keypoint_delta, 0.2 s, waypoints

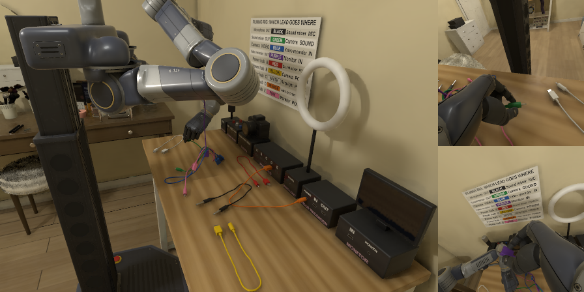R -71 72 940, -17 57 80, 98 0 21, 5, tips 16 32 124, 16 59 125, 6 45 62, -10 43 55, -22 42 51. L -136 476 1082, -34 92 20, 52 1 85, 0, tips 15 -37 124, 18 -59 126, 6 -45 63, -10 -42 56, -22 -42 51. Base. Camera 567, 0 43 91, 100 0 0

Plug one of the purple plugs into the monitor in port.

R500500500505500501494500499t505537483i508462477m500499500r500500500l501499501 L508489523495497504495497503t505479492i502523490m500500500r500500500l501500501 B500500500
